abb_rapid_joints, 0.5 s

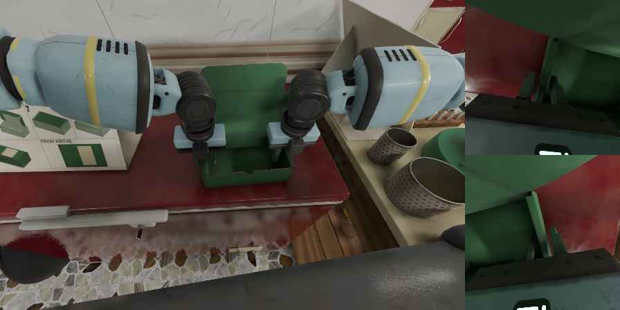R joints 135 42 -112 113 90 -73 73, 488 -194 31, 8 -2 -100, -5 -100 1, 30. L joints 140 11 -117 96 103 -66 75, 497 24 38, 6 2 -100, -5 -100 -2, 30. Torso joints 357. Base. Head -8 52. Camera 206 -11 429, 61 -9 -79, -14 -99 0
T_ROB_R: MoveAbsJ [134.7,42.2,-112.4,113.1,89.8,-73.4,72.7], vmax, fine, tool0;
T_ROB_R: g_MoveTo 29.9;
T_ROB_L: MoveAbsJ [139.6,11.3,-117.0,96.3,103.4,-66.2,75.4], vmax, fine, tool0;
T_ROB_L: g_MoveTo 30.0;
Set_torso [357.2];
Set_base [0.0,0.0,0.0];
Set_head [-8.1,52.1];

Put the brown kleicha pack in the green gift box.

T_ROB_R: MoveAbsJ [135.9,42.4,-111.3,113.3,91.4,-74.9,72.3], vmax, fine, tool0;
T_ROB_R: g_MoveTo 33.9;
T_ROB_L: MoveAbsJ [140.5,11.8,-116.1,96.6,104.3,-67.4,75.0], vmax, fine, tool0;
T_ROB_L: g_MoveTo 34.0;
Set_base [-0.1,0.0,0.0];
